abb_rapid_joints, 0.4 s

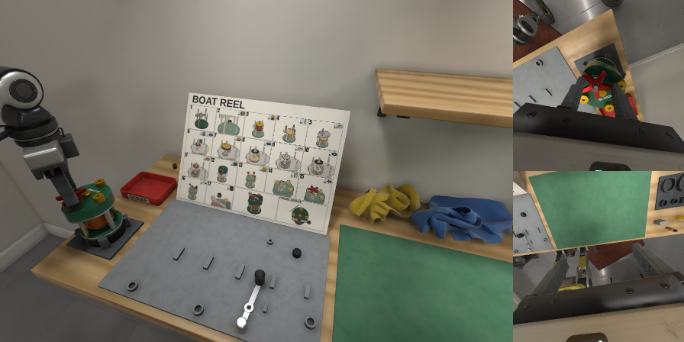R joints 131 64 -98 100 -66 115 -140, 370 -330 362, 0 0 -100, 0 -100 0, 110. L joints 116 77 -119 88 96 -87 148, 418 477 152, 0 0 -100, 67 74 0, 46. Torso joints 418. Base. Head 13 36. Camera 126 20 482, 79 18 -58, 23 -97 0
T_ROB_R: MoveAbsJ [131.2,64.4,-97.7,100.4,-66.0,115.3,-139.8], vmax, fine, tool0;
T_ROB_R: g_MoveTo 110.0;
T_ROB_L: MoveAbsJ [115.9,76.7,-118.6,88.3,95.9,-86.8,148.1], vmax, fine, tool0;
T_ROB_L: g_MoveTo 45.9;
Set_torso [418.3];
Set_base [0.0,0.0,0.0];
Set_head [13.1,35.6];

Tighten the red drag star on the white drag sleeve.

T_ROB_R: MoveAbsJ [131.3,64.4,-97.7,100.3,-65.9,115.4,-139.7], vmax, fine, tool0;
T_ROB_L: MoveAbsJ [116.6,76.3,-119.5,88.7,96.3,-86.6,95.9], vmax, fine, tool0;
T_ROB_L: g_MoveTo 36.2;
Set_base [-0.2,0.0,0.0];
